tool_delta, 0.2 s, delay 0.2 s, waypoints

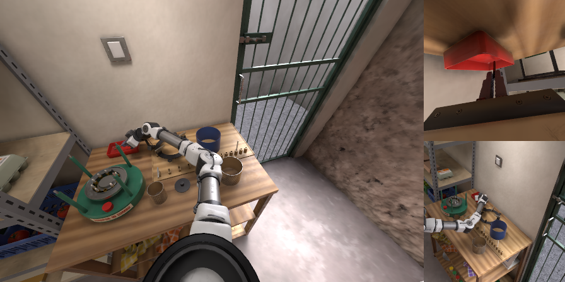R -486 550 566, -84 53 7, -7 2 -100, 5. Base. Camera 616, 0 68 73, 100 0 0

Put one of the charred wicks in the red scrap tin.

R502500502500500500518 B500500500
